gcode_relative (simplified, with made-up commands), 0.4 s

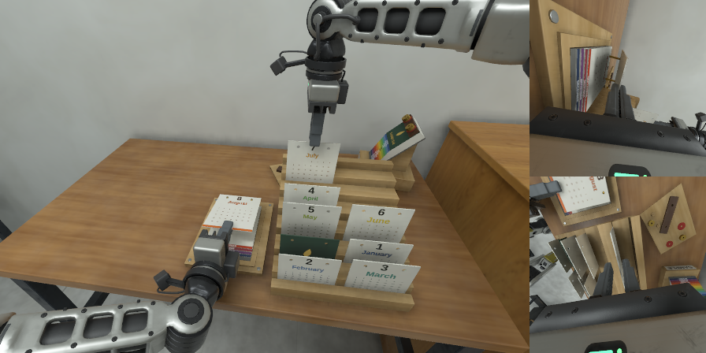R 511 -289 236, -1 1 -100, 88 -47 -2, 18. L 482 -80 70, 87 -47 -15, 13 -7 99, 1. Base. Head -21 37. Camera 121 -31 474, 75 -28 -60, -35 -94 0

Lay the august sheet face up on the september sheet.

T1 G91 G1 X-0.1 Y-0.3 Z-10.3
T2 G91 G1 X-0.3 Y0.2 Z-9.0 A0.1 B0.3 C0.0 S0.4
